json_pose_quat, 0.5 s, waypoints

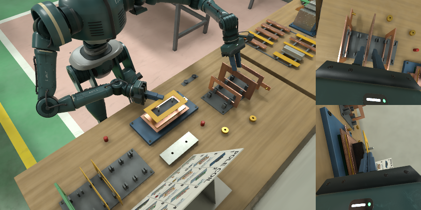R 454 13 88, 87 50 0, 0 -1 100, 1. L 574 379 139, 50 0 -87, -1 -100 -1, 25. Base. Camera 941 -453 868, -46 43 -78, 67 75 1
{"right": {"position": [0.454, 0.013, 0.088], "rotation": [0.352, 0.356, 0.611, 0.613], "gripper": 0.001}, "left": {"position": [0.574, 0.379, 0.139], "rotation": [0.002, -0.966, 0.004, -0.260], "gripper": 0.025}, "base": [0.000, 0.000, 0.000]}

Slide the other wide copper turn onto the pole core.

{"right": {"position": [0.452, 0.014, 0.083], "rotation": [0.352, 0.357, 0.611, 0.613], "gripper": 0.000}, "left": {"position": [0.584, 0.379, 0.119], "rotation": [0.002, -0.966, 0.008, -0.260]}}
